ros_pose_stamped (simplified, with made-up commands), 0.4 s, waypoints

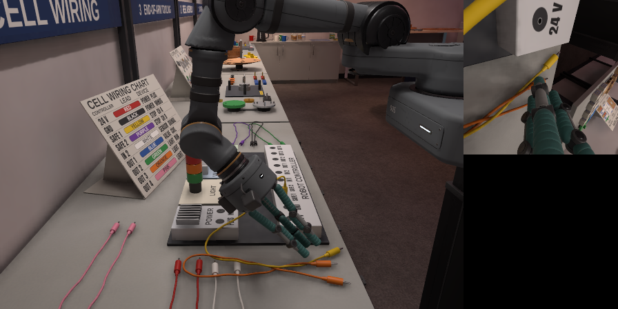R 336 83 44, -68 18 -71, -57 -74 36, 21. Base. Camera 474 678 475, 1 -93 -37, -100 0 -2
pose: {position: {x: 0.3364, y: 0.0828, z: 0.0439}, orientation: {x: 0.853, y: -0.359, z: -0.374, w: 0.055}}
gripper: {position: 0.0211}
base: {forward: 0.0000, left: 0.0000, turn_left: 0.000}

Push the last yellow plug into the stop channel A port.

pose: {position: {x: 0.3085, y: 0.0941, z: 0.0279}, orientation: {x: 0.856, y: -0.279, z: -0.425, w: 0.095}}
base: {forward: 0.0000, left: -0.0002, turn_left: 0.000}
